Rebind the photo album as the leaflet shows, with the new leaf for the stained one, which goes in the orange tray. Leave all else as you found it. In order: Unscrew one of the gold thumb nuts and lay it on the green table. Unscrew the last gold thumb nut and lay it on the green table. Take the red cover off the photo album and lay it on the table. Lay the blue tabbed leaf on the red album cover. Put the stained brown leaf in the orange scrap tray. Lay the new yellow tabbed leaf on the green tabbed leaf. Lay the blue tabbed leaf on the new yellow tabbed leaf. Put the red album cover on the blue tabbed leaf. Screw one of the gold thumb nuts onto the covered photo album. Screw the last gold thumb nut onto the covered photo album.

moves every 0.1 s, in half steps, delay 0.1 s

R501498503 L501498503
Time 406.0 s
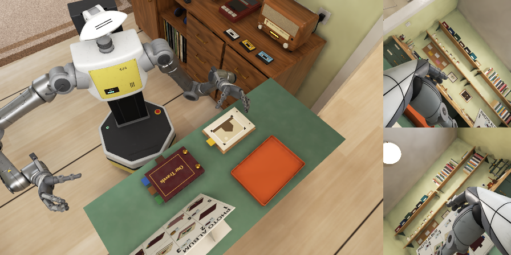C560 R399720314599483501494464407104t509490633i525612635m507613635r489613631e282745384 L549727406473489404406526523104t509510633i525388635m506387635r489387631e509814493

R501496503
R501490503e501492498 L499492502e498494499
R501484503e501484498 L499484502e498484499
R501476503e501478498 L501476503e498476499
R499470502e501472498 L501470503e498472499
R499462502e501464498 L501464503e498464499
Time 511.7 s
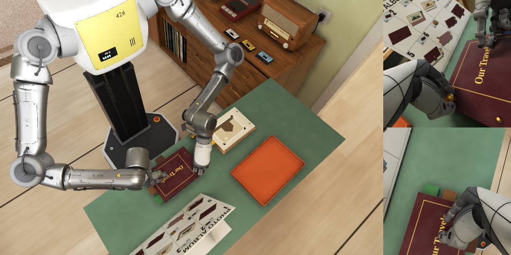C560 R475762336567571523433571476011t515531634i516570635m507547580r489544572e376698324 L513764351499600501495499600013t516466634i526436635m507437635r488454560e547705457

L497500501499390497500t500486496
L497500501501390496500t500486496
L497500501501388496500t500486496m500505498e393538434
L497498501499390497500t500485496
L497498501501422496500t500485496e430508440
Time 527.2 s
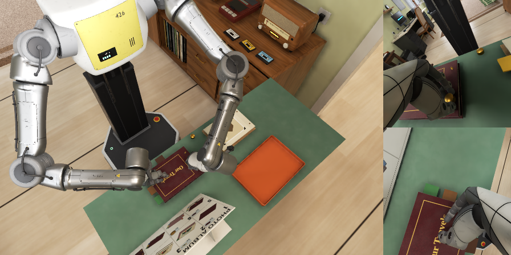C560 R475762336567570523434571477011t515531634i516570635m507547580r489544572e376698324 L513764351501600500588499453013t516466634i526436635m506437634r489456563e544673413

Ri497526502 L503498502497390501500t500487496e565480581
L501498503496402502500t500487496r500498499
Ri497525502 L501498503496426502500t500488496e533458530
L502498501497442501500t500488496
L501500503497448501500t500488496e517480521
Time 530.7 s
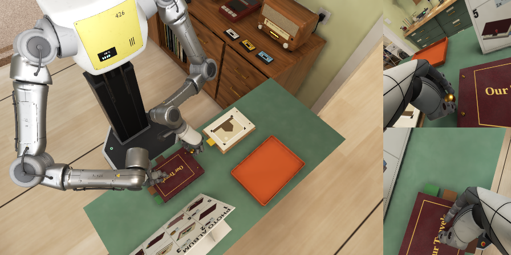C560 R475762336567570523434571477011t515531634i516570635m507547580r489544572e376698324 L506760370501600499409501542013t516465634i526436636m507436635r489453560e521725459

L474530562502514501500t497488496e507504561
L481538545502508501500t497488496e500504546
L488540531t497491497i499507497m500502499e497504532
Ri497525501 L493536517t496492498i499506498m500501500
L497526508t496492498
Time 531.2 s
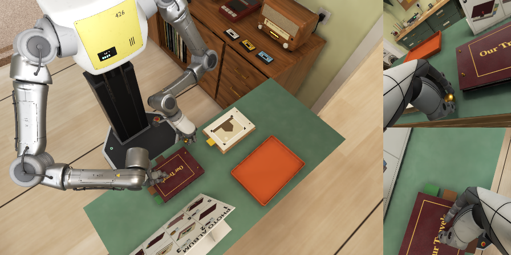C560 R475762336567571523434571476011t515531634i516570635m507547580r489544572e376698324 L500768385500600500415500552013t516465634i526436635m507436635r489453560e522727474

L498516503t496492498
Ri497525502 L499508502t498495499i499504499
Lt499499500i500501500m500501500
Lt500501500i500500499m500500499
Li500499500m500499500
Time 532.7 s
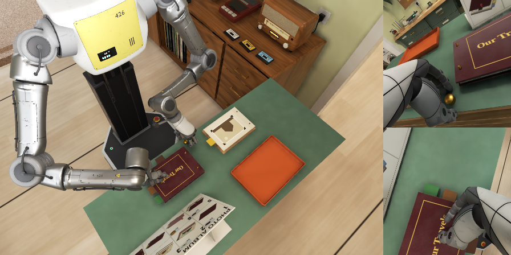C560 R475762336567571523433571477011t515531634i516569635m507547580r489544572e376698324 L499772386500600500415500552039t514479634i526424635m507423635r489456570e521727475

Lr500500501
hold
hold
R501504503 L499490502
R499496504i497526501 L500478500
R492488512501504498500 L504466498498504499500
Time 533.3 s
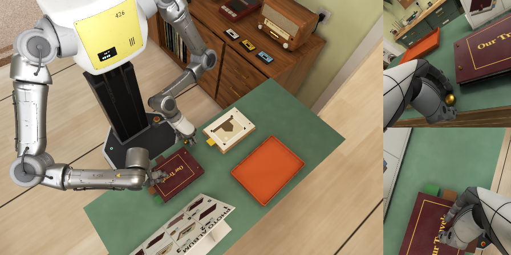C560 R476762336567571523434571477012t515531634i516572636m507547580r489544572e376698324 L499771386500600500415500552036t514476634i526424635m507423635r489456571e521727475

R482482522502508497500 L507458497497510498500
R471482538502516494500i497515500 L512458494495516497500e537478496
R464486556502522489500i498507500 L517464485494522498500
R459492567502526487500i499499500 L525474481492530497500
R456498572503530485500i500491500 L528480480491534496500
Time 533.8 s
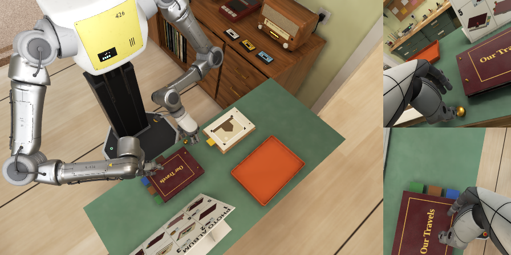C560 R469757345574566514436575486022t515531634i513591637m507547580r489544572e369699326 L503761383502600496423504564036t514476634i526424635m507423635r489456571e528723475

R459502571503530485500i502483499 L531484480489534498500
R464506563502526487500i502483499 L531484480489534498500e557452515
R476514549501518491500i502488499 L531484480488534497500e557450515
R487520533502512494500 L530484477488536497500
R499518516 L530484477489536498500
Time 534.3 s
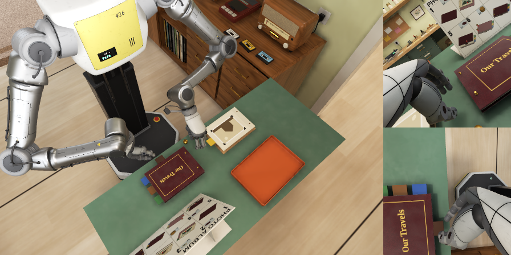C560 R461759360582557497443582502012t515531634i516571636m507547580r489544572e356708338 L511757376503599486448513584036t514476634i526424635m507423635r489456571e543711479

R501514506500502500500 L532484478489534498500
R501508503 L532484478488534497500
L531484480488534497500
L529482479489536498500
L529482479489536498500
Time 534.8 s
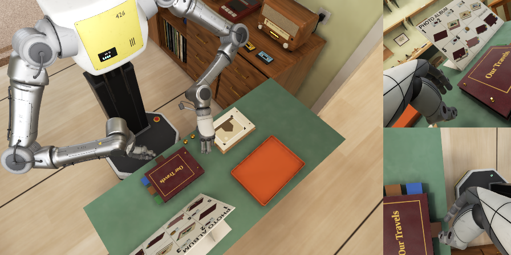C560 R461762362583556495444583503011t515531634i517570636m507547580r489544572e355710340 L519752369501597476479523595036t514476634i526424635m507423635r489456571e554699483

L532482478489534498500
L532484478489534498500e529450493
L529484479489532498500e525454488
L526486484491528496500
L520490489494520498500
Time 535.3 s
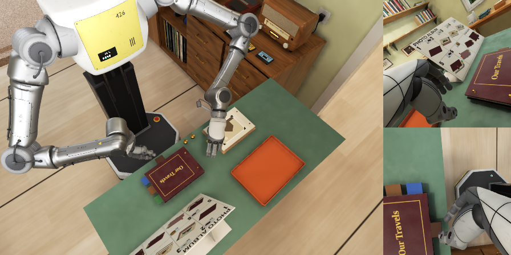C560 R461762362582556495444583503011t515531634i517570636m507547580r489544572e355710341 L528748363495595468510532594036t514476634i526424635m507423635r489456571e562686481

L512492494496512499500
L504496498
L500498500500502500500
hold
hold
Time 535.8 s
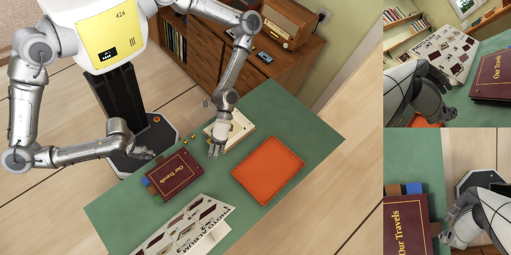C560 R461762362583556495444583503011t515531634i517570636m507547580r489544572e355710341 L530747361493594467519534592036t514476634i526424635m507423635r489456571e564682480

hold
hold
L497498501
hold
L497498501
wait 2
R502510501
R507520500
R514526500500502500500
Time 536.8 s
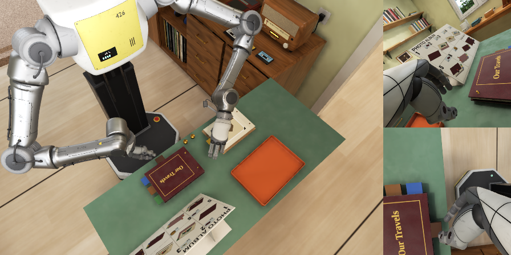C560 R461763362583556495444583503011t515531634i517570636m507547580r489544572e355710341 L530747361493594467518534592036t514476634i526424635m507423635r489456571e564681480

R522528500
R527518499499502497500t500501500
R530504499499502494500t500500501i500497499
R520498499499500484500t500503500i500496499
R509498501498500474500t500507498i501490497m500500499r500500499
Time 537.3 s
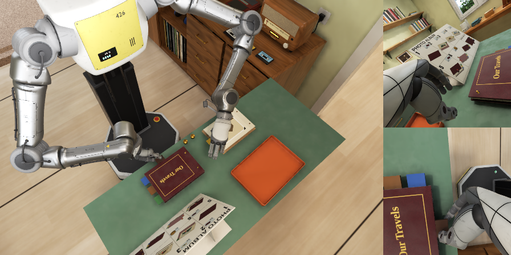C560 R467768361583555494445583504011t515532634i517570636m507547580r489544572e360714343 L530747361493594467518534592036t514476634i526424635m507423635r489456571e564681480

R499496502497500466500t500502500i500500501m500501500
R494496501497500462500t500503500i500499501
R493496503497500462500t500501501i499504501m500500501
R494496501497500462500t501504500r500500501
R496496502497500469500i501495498e460502531
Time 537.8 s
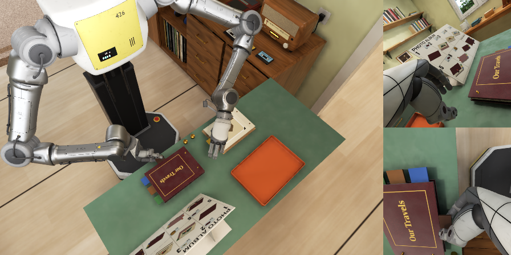C560 R470767361596527493473596502004t516536634i517567636m507547580r489544571e348714349 L529747361493594467518534592036t514476634i526424635m507423635r489456571e564681480

R496496502498500479500t501516494i503480493m500500497r500500498e474506528
R496498502499500487500t503530486i506466485r500500497
Rt505538478i508462477m500500496r500500497
Rt504535480i507465479m500500497r500500497
R497498501t505538476i508462475m500500497r500500497
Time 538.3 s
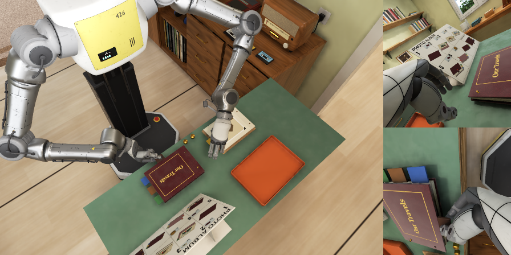C560 R470766361599510493490599501000t518544632i518558633m507547577r489544569e342715355 L530747361493594467518534592036t514476634i526424635m507423635r489456571e564682480

Rt505540474i509460472m500500497r500500497
Rt505540474i509459471m500500497r500500497
R497498501499500494500t505539474m500500497r500501497e494502508
R497496501498500489500t505539475m500500497r500501497e489506519
R498494503497500483500t505539475m500500497r500501497e485510529
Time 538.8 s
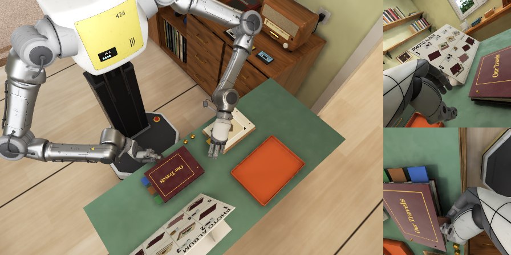C560 R470766361599509493491600501000t518545632i518559634m507547573r489544564e341715356 L530747361493594467518534592036t514476634i526424635m507423635r489456571e564681480

R498492503494500481500t505539475m500500497r500501498e485512536
R499490502492500483500t505539475m500501497e487512537
R499490502490500486500t505539475r500501499e490510532
R497490501489500488500t505539475e491510528
R497490501489500488500t505539475e492508526
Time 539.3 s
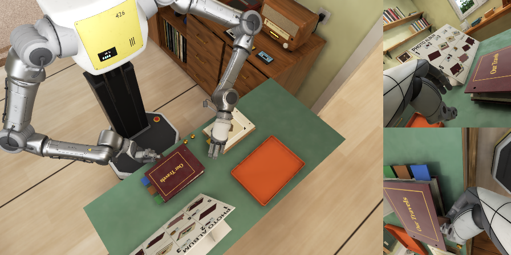C560 R470763361600495493505600495000t518545632i518559634m507548568r489546561e337718364 L529747361493594467518534592036t514476634i526424635m507423635r489456571e564681480

R497490501491500489500t505539475e494508523
R497488501493500493500t505539475e496506519
R499486502t505539475i510458470
R501482503t505539475
R501476503t505539475e498506518
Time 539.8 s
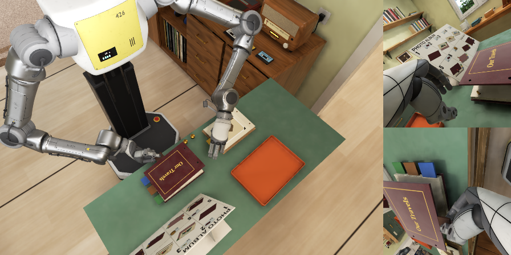C560 R470760361599487494512599488000t518545632i518559633m507549568r489546560e335719370 L530747361493594467518534592036t514476634i526424635m507423635r489456571e564681480

R499470502502502501500t505539475e497508522
R499472502503502502500t505539475e499506516
R499480502t505539475e499504512
R500488500500500500500t505539475e501502506
Rt505539475e502502501
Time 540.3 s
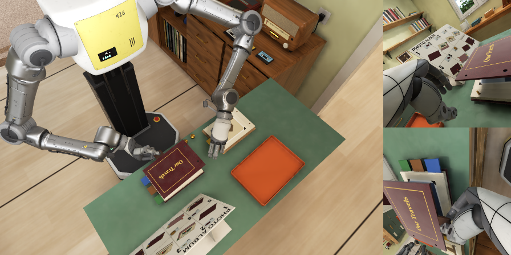C560 R470754361599489493510599490000t518545632i518559633m507549568r489546560e334720374 L530747361493594467518534592036t514476634i526424635m507423635r489456571e564682480

Rt505539475
Rt505538475
R494498501t505538475
R485498497t505538475
R471500490500502500500t505538476
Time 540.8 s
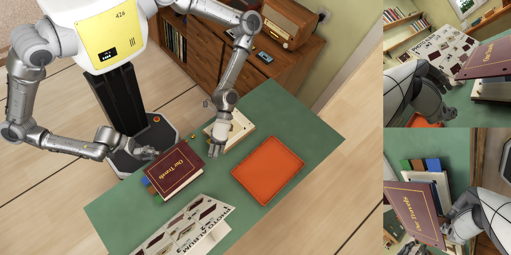C560 R470754361599489493510599490000t518545632i518559633m507549568r489546560e334720375 L530747361493594467518534592036t514476634i526424635m507423635r489456571e564682480

R447500478499506502500t505538476
R424500470498508503500t505538476
R408502464498508503500t505538476
R402502462499508502500t505538476
R401502461499510502500t504538476
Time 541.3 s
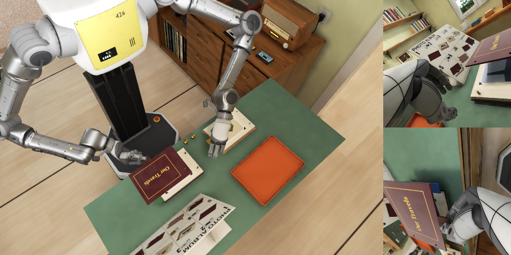C560 R454754354599492488507599489000t518545632i518559633m507549568r489546560e321711374 L529747361493594467518534592036t514476634i526424635m507423635r489456571e564682480

R399502460498510503500t504538476i510457469
R399502460498510503500t504538476
R401502461499510502500t504538476
R400502463498510503500t504538476
R402504462498510503500t504538476
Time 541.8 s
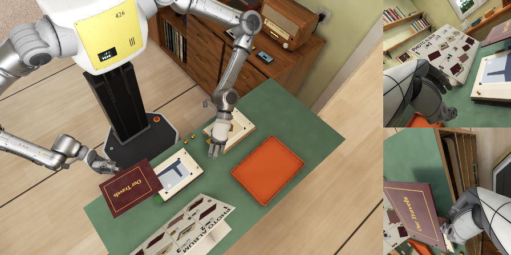C560 R426755342598496480502599489000t518545632i518559633m507549568r489546560e305689370 L529747361493594467518534592036t514476634i526424635m507423635r489456571e564682480

R413510464499508502500t504538476
R427520472499508502500t504538476
R452538482501506503500t504538476
R474552492502502504500t504538476
R489554498502502504500t504537477
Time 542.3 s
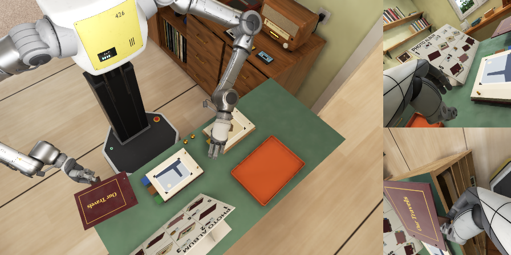C560 R405761333596499473498599489000t518545632i518559634m507549568r489546560e300675365 L529747361493594467518534592036t514476634i526424635m507423635r489456571e564682480

R499552502503502502500t504537477
R502540504503500502500t504537477
R501528503t504537477
R501518503t504537477
R499510502501500503500t503529485i508465479
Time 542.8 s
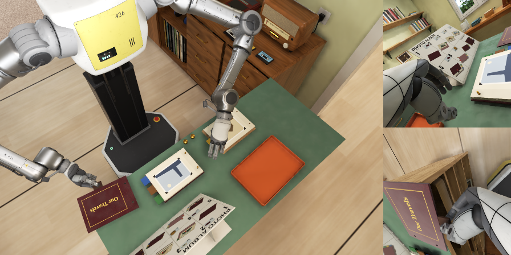C560 R404773332596501472496600491000t518545632i518559633m507549568r489546560e305681362 L529747361493594467518534592036t514476634i526424635m507423635r489456571e564682480

Rt500511496i502487495
Rt500500499i500501500
Rt500500499
Ri500501500
R501498503t500500499
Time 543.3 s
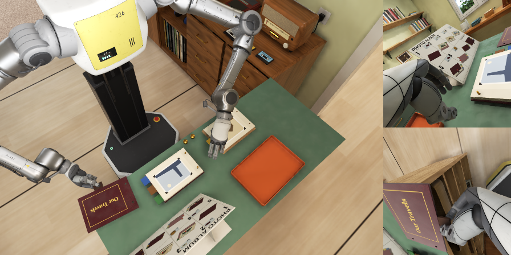C560 R403775332596503472495600492000t518543632i517561634m507548568r489546560e305682361 L529747361493594467518534592036t514476634i526424635m507423635r489456571e564682480

Rt500498500i500502500
Rt498490501i499508500m500499503r500499503
Rt498486502i499514501m500500505r500498506
Ri499511501m500497506r500497507
Ri500504501m500499507r500498507
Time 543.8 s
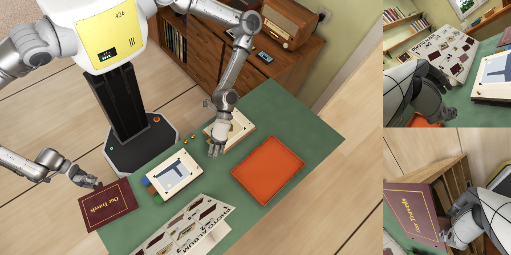C560 R404775332596503472495600492012t516532633i517573635m507548572r489545565e305682361 L529747361493594467518534592036t514476634i526424635m507423635r489456571e564682480

Rt500498501i500499500m499500506
Rm499501505r500500503
hold
hold
R492498504502500501500e497494501
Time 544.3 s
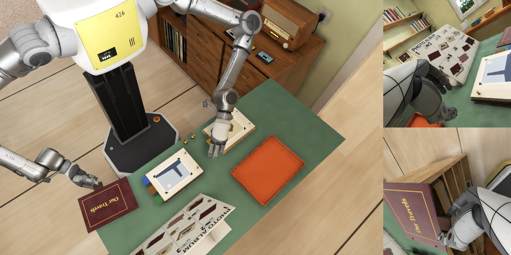C560 R404775332596503472495600492016t515528634i517574635m506547579r489543571e305682361 L529747361493594467518534592036t514476634i526424635m507423635r489456571e564682480

R481498506506500502500e495482494
R468496512509500504500e493468485
R458492515512500508500e491454477
R462484513514502515500
R476474510514502519500
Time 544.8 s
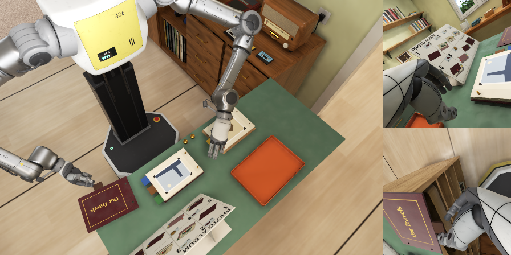C560 R396774335596510472490599500016t515528634i517574635m506547579r489543571e303676359 L529747361493594467518534592036t514476634i526424635m507423635r489456571e564682480

R495460507512500525500
R512452501510500531500
R520448499511498534500
R524448500511498534500i499500500
R533454498507494529500t500503500i500499500
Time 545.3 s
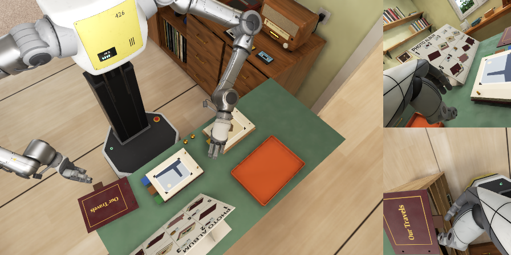C560 R396764335589539475463592511016t515528634i517574635m506547579r489543571e301663356 L529747361493594467518534592036t514476634i526424635m507423635r489456571e564682480

R539464496504488522500t501507499i501494499m500500499r500501498
R549476492503478514500t500499500i500499500m500500501r500500501
R557486491502470508500t500503499i500497499m500501500r500500501
R566494489499466504500t499497501i499501501m500500501
R568498489499464502500i499501501
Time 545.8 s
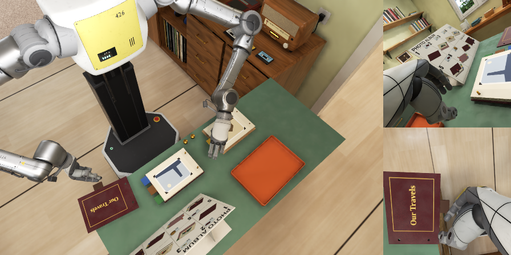C560 R409758334584554492447584505011t515532634i517571634m506547579r489543571e308664346 L529747361493594467518534592036t514476634i526424635m507423635r489456571e564682480

R567498490500464500500t500501500i499500500
R567496490502464501500t500501500i500499500
R567498490499464502500
R567498490499464502500
R567498490499464502500i500498500
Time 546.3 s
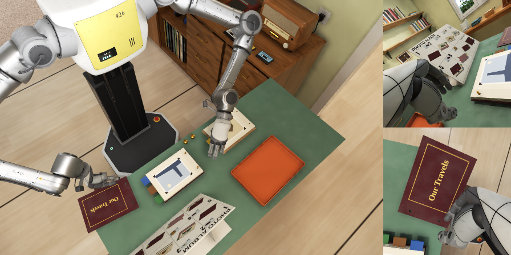C560 R427758332581555521447584486012t515531634i517572636m507547580r489543571e321674336 L529747361493594467518534592036t514476634i526424635m507423635r489456571e564681480

R567498490499464502500
R566500492499466502500t500501500
R562504494499470502500
R552512499500476500500
R538518502500484500500
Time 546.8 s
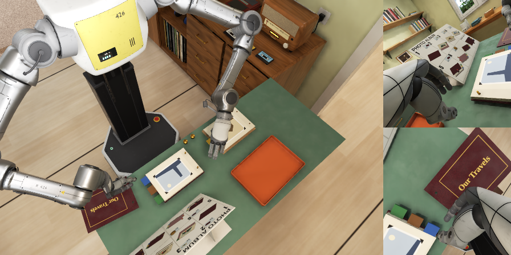C560 R445759330570556545453583470011t515531634i517570636m507547580r489543571e339683327 L529747361493594467518534592036t514476634i526424635m507423635r489456571e564681480

R522516503498492499500
R508514506
R502506504
hold
hold
